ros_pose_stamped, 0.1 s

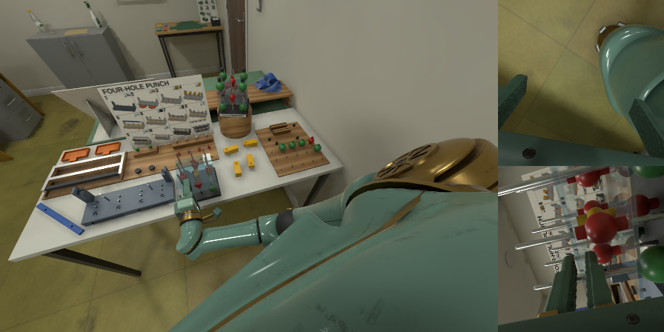R 511 -81 897, 93 -36 0, 0 0 -100, 11. L 97 336 749, 0 0 -100, 0 -100 0, 110. Base. Head -38 51. Camera 109 -47 1417, 49 -39 -78, -62 -79 0
right_pose: {position: {x: 0.5113, y: -0.0806, z: 0.8969}, orientation: {x: -0.399, y: 0.583, z: -0.583, w: 0.400}}
right_gripper: {position: 0.0111}
left_pose: {position: {x: 0.0968, y: 0.3356, z: 0.7493}, orientation: {x: 1.000, y: 0.000, z: 0.000, w: 0.000}}
left_gripper: {position: 0.1100}
base: {forward: 0.0000, left: 0.0000, turn_left: 0.000}
head: {pan: -0.666, tilt: 0.892}

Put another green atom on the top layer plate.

right_pose: {position: {x: 0.5012, y: -0.0774, z: 0.8976}, orientation: {x: -0.399, y: 0.583, z: -0.583, w: 0.400}}
left_pose: {position: {x: 0.0969, y: 0.3355, z: 0.7493}, orientation: {x: 1.000, y: 0.000, z: 0.000, w: 0.000}}
head: {pan: -0.664, tilt: 0.892}
